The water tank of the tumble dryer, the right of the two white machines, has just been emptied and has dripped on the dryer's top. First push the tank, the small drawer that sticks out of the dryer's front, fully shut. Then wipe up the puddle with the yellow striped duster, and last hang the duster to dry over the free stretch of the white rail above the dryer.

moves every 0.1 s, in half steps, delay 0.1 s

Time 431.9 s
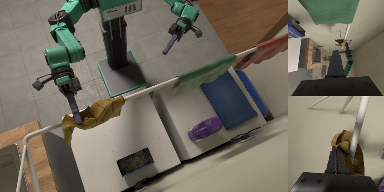C570 R457664287539507408497600507002e420697405 L530693368447500415500400500000e573745472

hold
hold
hold
hold
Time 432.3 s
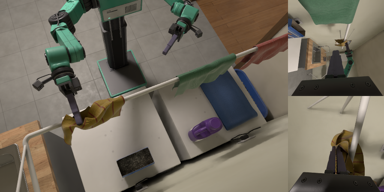C570 R458663287539507408497600507002e420697405 L530693368447500415500400500000e573745472

hold
hold
hold
hold
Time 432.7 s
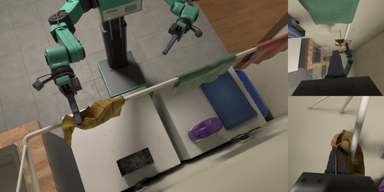C570 R458663287539507408497600507002e420697405 L530693368447500415500400500000e573745472

hold
R495498514502500502500
R492498521506500501500
R490498523506500501500
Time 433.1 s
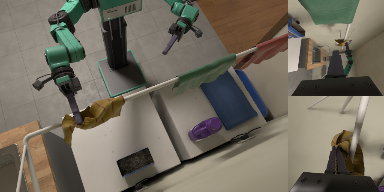C570 R457663288538509408496600508002e418697405 L530693368447500415500400500000e573745472

R490498525506500503500e487490507
R490498523506498503500
R490498523508498503500
R492498523508500503500
